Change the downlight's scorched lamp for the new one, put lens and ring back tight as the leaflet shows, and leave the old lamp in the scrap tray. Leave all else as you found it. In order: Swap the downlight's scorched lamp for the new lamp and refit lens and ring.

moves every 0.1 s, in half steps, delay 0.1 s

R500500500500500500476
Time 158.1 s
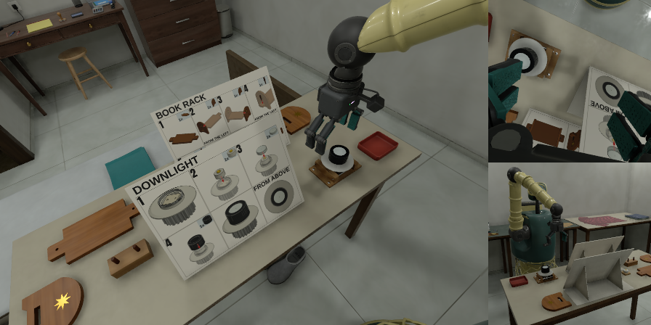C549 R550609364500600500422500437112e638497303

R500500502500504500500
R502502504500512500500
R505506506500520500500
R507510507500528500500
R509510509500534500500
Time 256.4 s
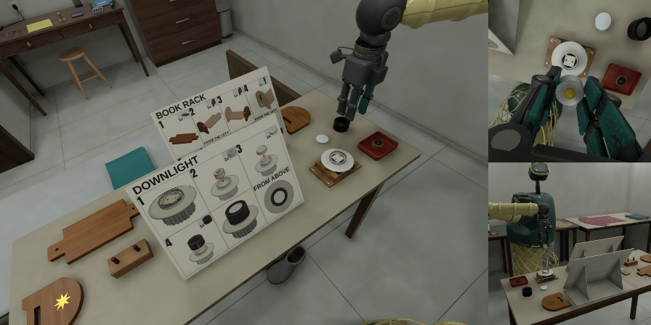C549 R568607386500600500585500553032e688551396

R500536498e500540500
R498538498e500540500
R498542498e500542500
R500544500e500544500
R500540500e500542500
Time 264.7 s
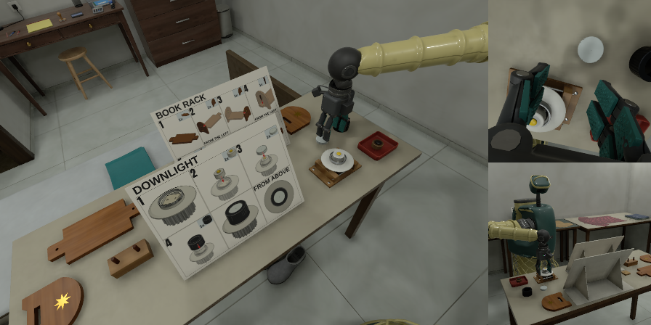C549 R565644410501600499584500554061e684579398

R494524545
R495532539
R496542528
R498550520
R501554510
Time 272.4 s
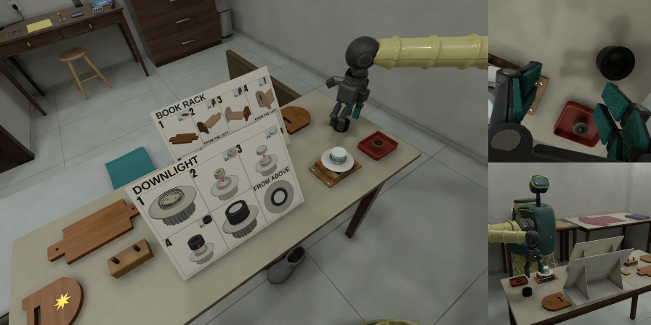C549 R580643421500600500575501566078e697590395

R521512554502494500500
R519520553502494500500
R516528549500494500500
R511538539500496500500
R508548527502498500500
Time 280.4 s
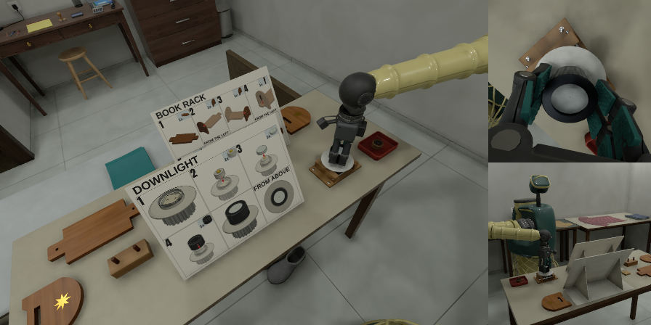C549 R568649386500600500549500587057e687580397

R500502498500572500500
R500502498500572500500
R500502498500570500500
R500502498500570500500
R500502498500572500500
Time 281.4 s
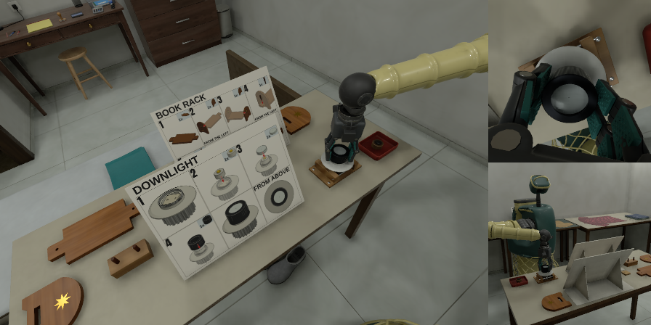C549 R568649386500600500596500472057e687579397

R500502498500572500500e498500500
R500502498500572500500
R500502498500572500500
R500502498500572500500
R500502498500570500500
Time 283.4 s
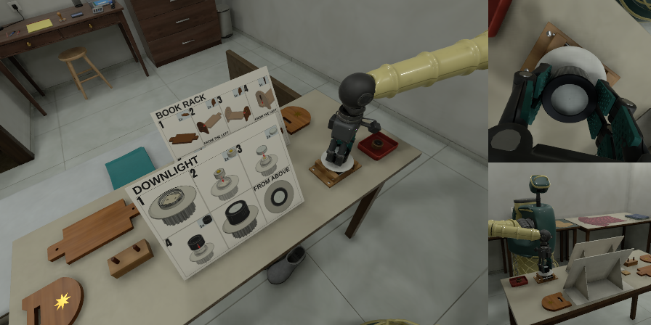C549 R568649386500600500431500428057e686575396

R502504498500578500500
R502504498500580500500
R500504498500580500500e500498500
R500504498500580500500
R500504498500580500500
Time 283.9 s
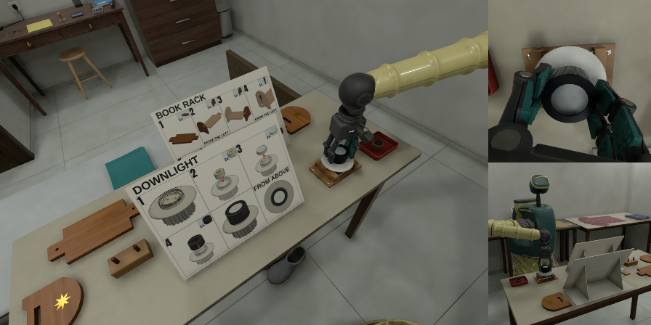C549 R568649386500600500400500493057e686575396

R500504498500580500500
R500504498500580500500e500498500
R500504498500580500500
R500504498500580500500
R500504498500580500500e500496500
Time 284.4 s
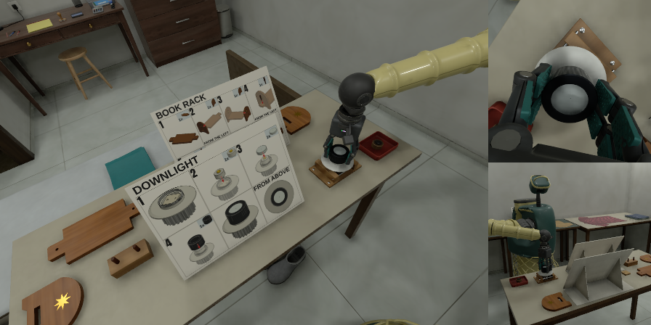C549 R568649386500600500422500563057e686573396

R500504498500580500500
R498506496500574500500
R489508489498548500500e475432486
R491508489498524500500e459368465
R498506496500516500500e457350448
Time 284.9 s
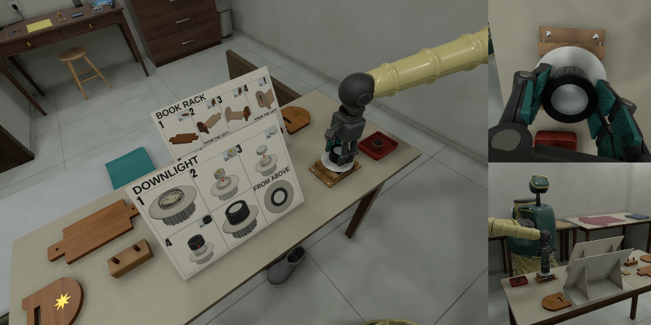C549 R568650386500600499471501596057e682557392

R500504496502514500500e461380449
R500504496502512498500e466412459
R500504498502510500500e465424463
R500504498500510500500e461428463
R502504498500512500500e456428462
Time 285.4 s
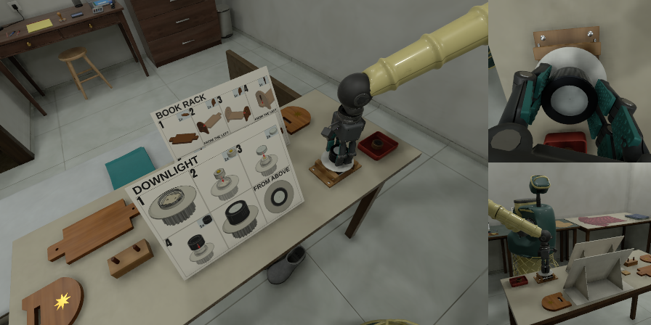C549 R568650386500600499482501598057e671532380

R500502498502512500500e456434462
R500504498502512500500e457444466
R502502498502512500500e459450465
R502502498502512500500e459452465
R502502498502512500500e457456466
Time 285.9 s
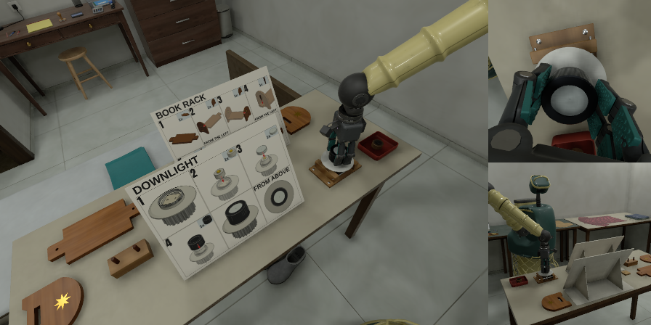C549 R568650386500600499493501600057e661518371

R502502498502512500500e455458466
R502502498500520498500e431442448
R502502498500530498500e403428428
R502502498502536498500e397432423
R502502498502538498500e399444429
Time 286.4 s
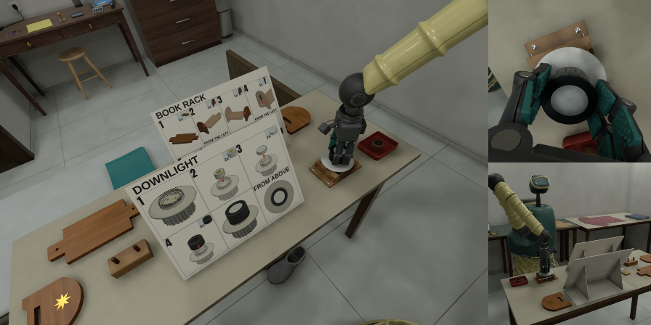C549 R568650386499600499513501599057e643503357

R502502498502546498500e391450421
R502502498502556498500e376456413
R502502496502558498500e376468414
R502502498500552496500e393480427
R502502498500540496500e417492445
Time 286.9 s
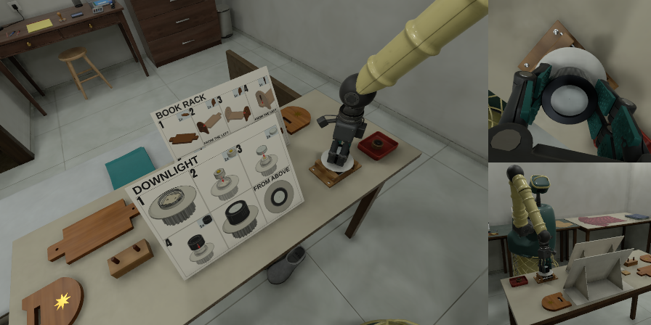C549 R568650386499600500557501582057e616493337

R502502498502522498500
hold
hold
R502502498500500498517e481500490
R500502498
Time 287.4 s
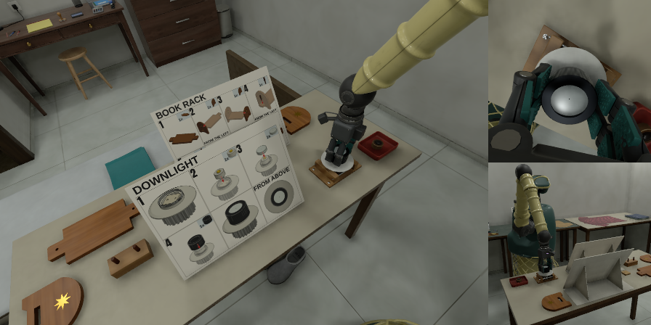C549 R568650386499600500568501573057e610493333

hold
R500498500
hold
hold
hold
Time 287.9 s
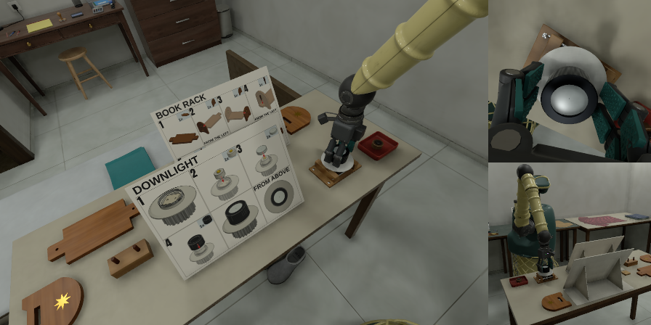C549 R568650386500600500568500573074e609493332

R498500498500480500500e490500495
R500500498500456500500e485500491
R500500498500434500500
R500500500500418500500
R502500502500408500500
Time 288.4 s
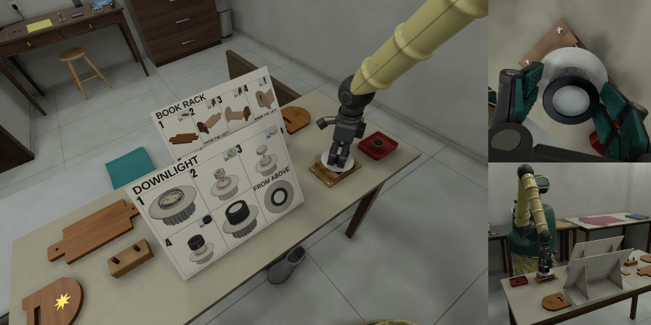C549 R568650385500600500528500596074e612493334

R500500500500402500500
R498500498500402500500e568512548
R500500500500402500500
R500500500500402500500e573522552
R500500500500402500500
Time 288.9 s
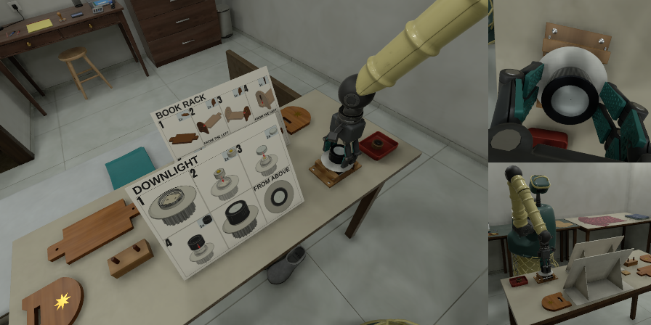C549 R568650386500600500439500579074e630497347

R500500498500402500500e573532554
R498500498500402500500
R500500500500402500500e571542556
R500498500500402500500
R500500500500402500500e567552552
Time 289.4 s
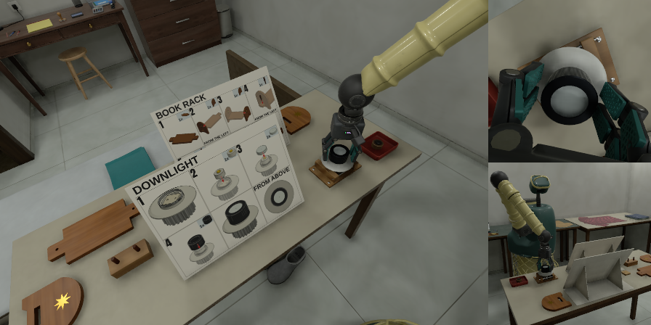C549 R568650386500600500400500496074e649507362

R498500498500402500500
R498500498500402500500e559556549
R500500498500402500500
R500502500500402500500e548558542
R500500500500402498500
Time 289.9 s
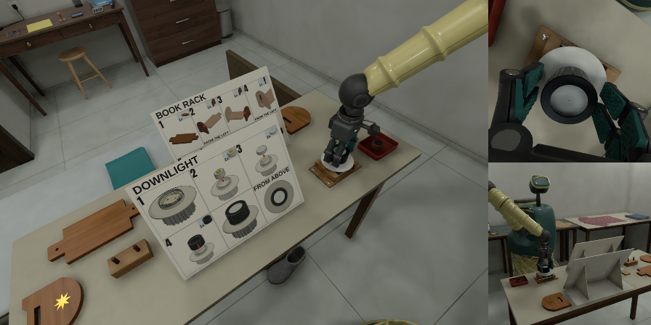C549 R568650386500600500444500417074e665522375

R500500498500414498500e542562539
R500500498500428500500e541562537
R500502500500434500500
R500500500500426500500e524540520
R498498498500412500500
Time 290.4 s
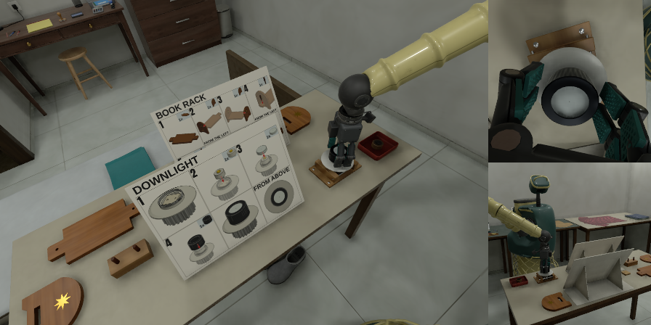C549 R568650386500600500516500401074e674536383

R500498500500404500500e524546522
R500500500500402500500
R500500498500402500500e520542518
R500498498500400500500
R500500500500400500500e513538515
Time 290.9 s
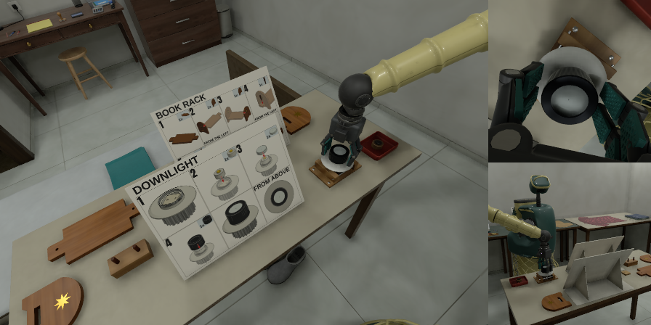C549 R568650386500600500589500454074e680548388

R498502498500402500500
R500500498500402500500e509532511
R500498498500400500500
R500500498500400500500e509530509
R500500498500402500500
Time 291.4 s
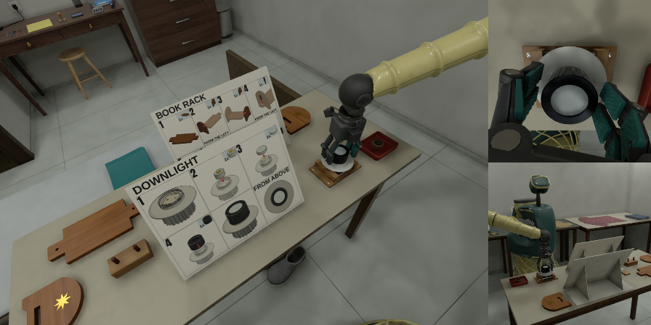C549 R568650386500600500589500545074e682556391

R500500500500402500500e507528509
R500498500500402500500
R500500498500416500500
R500500498500436500500e504516504
R500498498500462500500
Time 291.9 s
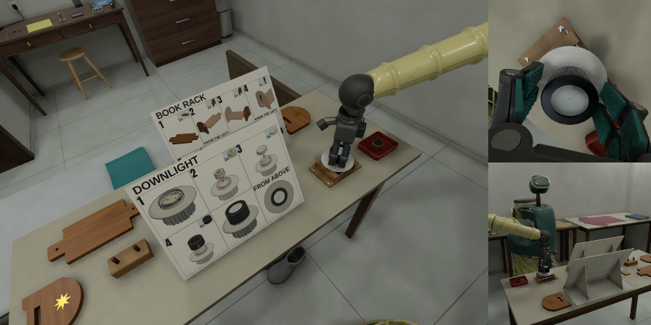C549 R568650386500600500528500596074e684562393

hold
R498498500500498500500
hold
R500500498500500500474
R500500498
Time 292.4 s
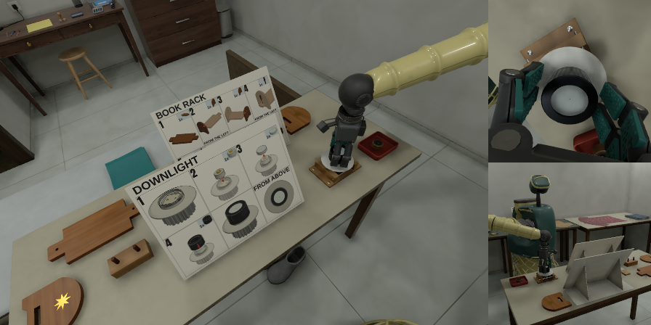C549 R568650386500600500522500598074e684562393

R500498498
hold
R500498498
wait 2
R500498498500516500500
R498498498500536500500
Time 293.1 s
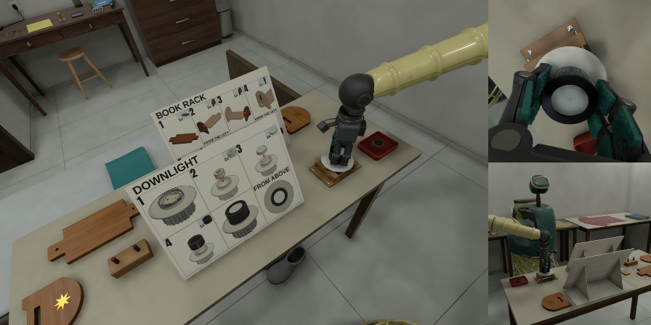C549 R568650386500600500523500597057e684562393

R498498498500554500500e496490498
R498498498500568500500
R498498498500574500500
R500498498500576500500e495484494
R500498498500576500500
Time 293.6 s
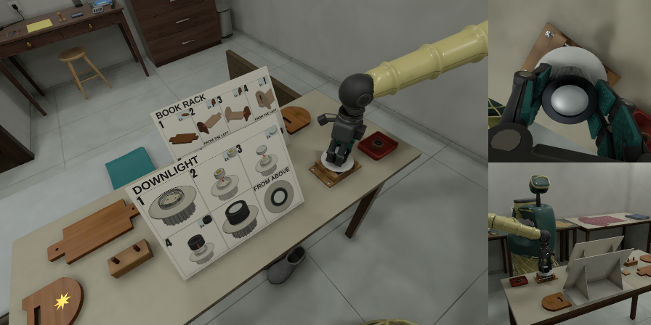C549 R568650386500600500573500568057e683558392

R500498498500576500500e493482495
R500498500500576500500
R498498500500576500500e493480493
R500498500500576500500
R500498500500576500500e491478491
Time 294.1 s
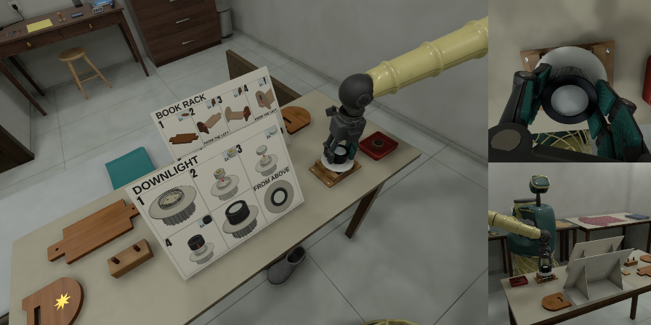C549 R568650386500600500600500502057e681552390

R500498500500574500500
R500498500500576500500e491474491
R500498500500576498500
R500498500500576500500e489472487
R500498500500576500500
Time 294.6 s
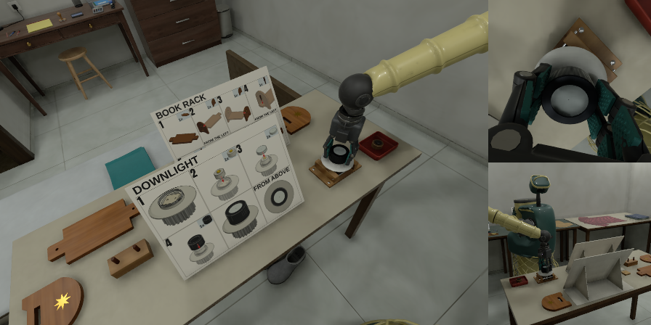C549 R568650386500600500577500436057e679545387

R500498498500574498500e483470487
R500498498500574498500
R500498500500576500500e482466483
R500498500500576500500
R500498500500574498500e478464482
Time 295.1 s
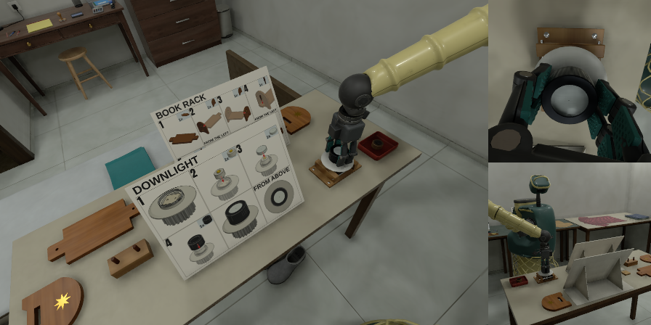C549 R568650386500600500515500401057e674536382

R500498500500574498500
R500498500500576500500e476462480
R500498500500576500500
R500498500500576500500e472460476
R500498498500576500500
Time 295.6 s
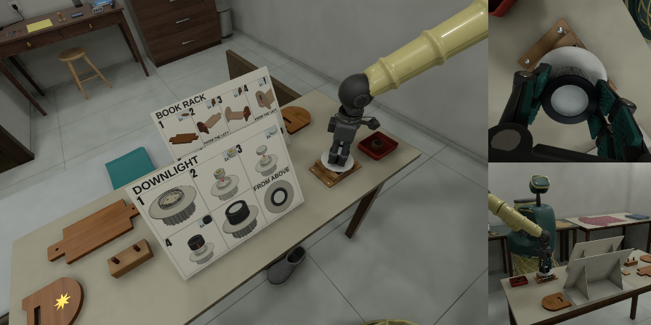C549 R568650386500600500446500416057e667525376

R500498498500574500500e467460471
R498498500500574500500
R498498500500576500500e463460469
R498498500500576500500
R498498500500574500500e457460466
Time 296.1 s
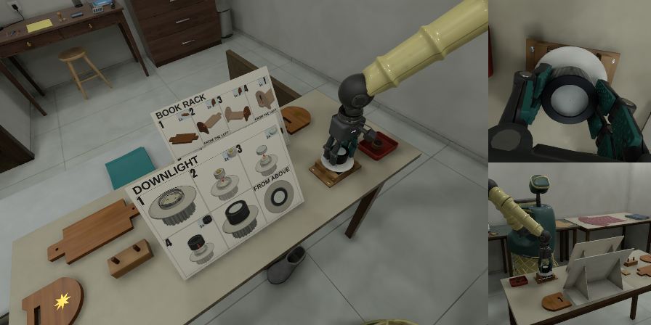C549 R568650386500600500404500472057e657514368

R498500498500574500500
R500500498500576500500e451460462
R498500498500576500500e451464462
R498500498500574500500
R498500498500574500500e444468459
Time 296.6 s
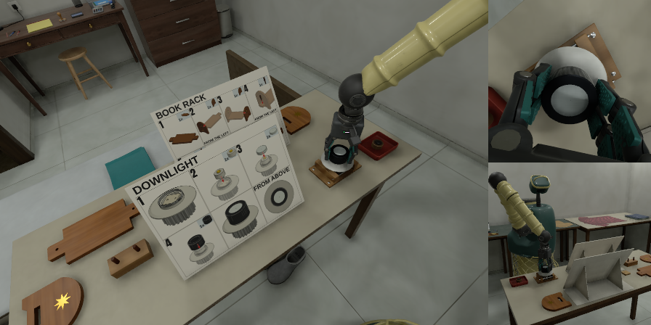C549 R568650386500600500409500542057e643503357

R498498498502576498500e444470459
R498498498502576498500
R498498498500574500500
R500498498500574500500e446480461
R500498498500576500500
